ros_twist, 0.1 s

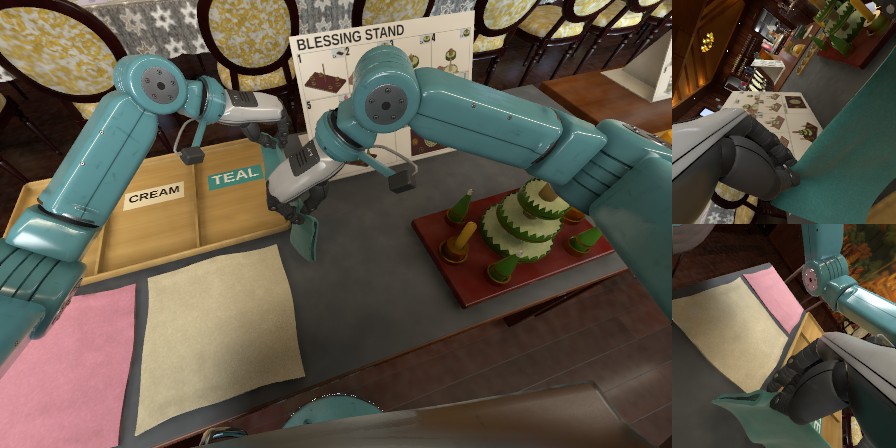R 433 7 151, 17 2 -99, -15 99 0, 0, tips 13 41 123, 24 52 125, 4 57 125. L 610 42 151, 30 -16 -94, -24 94 -24, 0, tips 15 -40 124, 21 -53 126, 4 -50 125. Base. Head -8 55. Camera 157 -10 508, 57 -8 -82, -14 -99 0

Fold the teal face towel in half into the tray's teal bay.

right_twist: {linear: {x: 0.114, y: 0.033, z: -0.008}, angular: {x: 0.02, y: -0.14, z: 0.00}}
right_gripper: {position: 0.000}
right_thumb: {thumb_x: 0.000, thumb_y: 0.000, thumb_z: 0.000}
right_index: {index_x: 0.000, index_y: 0.000, index_z: 0.000}
right_middle: {middle_x: 0.000, middle_y: 0.000, middle_z: 0.000}
left_twist: {linear: {x: 0.116, y: 0.033, z: -0.006}, angular: {x: -0.11, y: -0.22, z: 0.06}}
left_gripper: {position: 0.000}
left_thumb: {thumb_x: 0.000, thumb_y: 0.000, thumb_z: 0.000}
left_index: {index_x: 0.000, index_y: 0.000, index_z: 0.000}
left_middle: {middle_x: 0.000, middle_y: 0.000, middle_z: 0.000}
cmd_vel: {linear: {x: 0.000, y: 0.000}, angular: {z: 0.00}}
head: {pan: 0.00, tilt: 0.00}
